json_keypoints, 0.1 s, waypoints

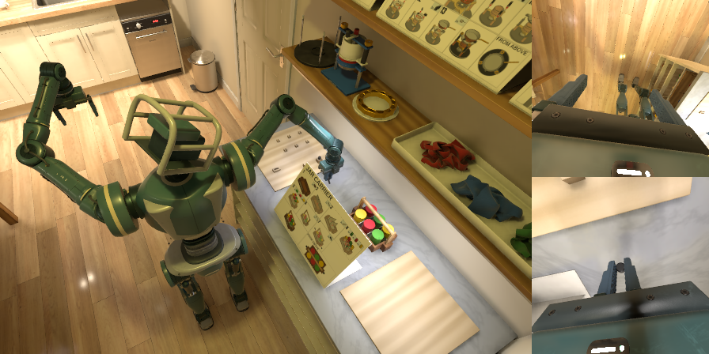R 56 -673 58, -1 0 -100, 2 -100 0, 14. L 530 262 418, 0 0 -100, 0 -100 0, 110. Base. Camera -657 35 1274, 55 -28 -79, -44 -90 1
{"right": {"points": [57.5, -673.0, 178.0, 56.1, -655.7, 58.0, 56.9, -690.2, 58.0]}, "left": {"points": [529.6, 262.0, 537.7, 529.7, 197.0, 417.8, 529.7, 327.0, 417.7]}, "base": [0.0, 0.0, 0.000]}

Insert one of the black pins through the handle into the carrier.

{"right": {"points": [38.4, -689.5, 160.7, -6.8, -679.9, 49.4, -6.4, -700.3, 49.4]}, "left": {"points": [529.9, 261.9, 537.6, 529.9, 196.9, 417.6, 529.9, 326.9, 417.6]}, "base": [0.0, 0.2, 0.000]}
